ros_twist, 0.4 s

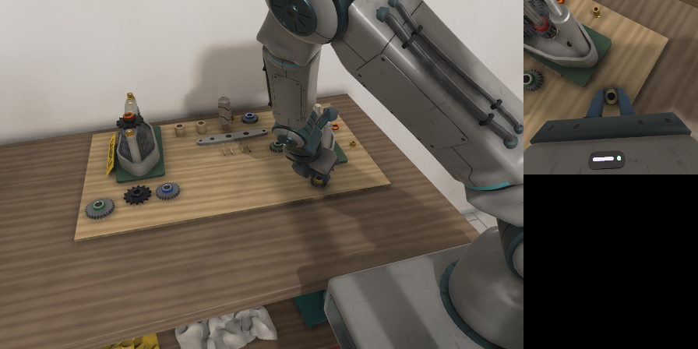R 493 91 36, 27 -42 -87, -84 -55 0, 25. Base. Camera -132 403 613, 74 -20 -64, -27 -96 -1

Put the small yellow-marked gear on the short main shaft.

twist: {linear: {x: 0.031, y: -0.010, z: 0.183}, angular: {x: 0.00, y: 0.00, z: 0.00}}
gripper: {position: 0.000}
cmd_vel: {linear: {x: 0.000, y: 0.000}, angular: {z: 0.000}}
